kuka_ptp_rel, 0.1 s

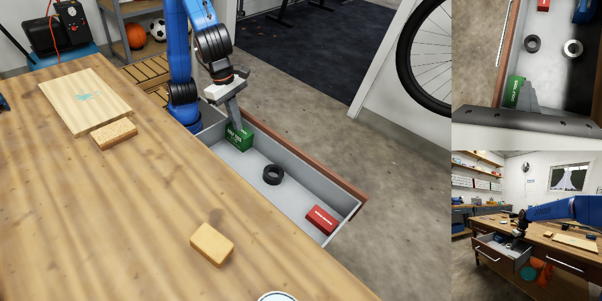R joints 22 -2 108 16 61 -29, 829 -222 124, 31 14 -94, 4 -99 -13, 0. Camera 1265 -701 691, -49 48 -73, 67 74 4

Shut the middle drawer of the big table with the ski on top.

PTP_REL {A1 -0.13, A2 0.15, A3 -1.07, A4 -0.16, A5 0.85, A6 0.42}
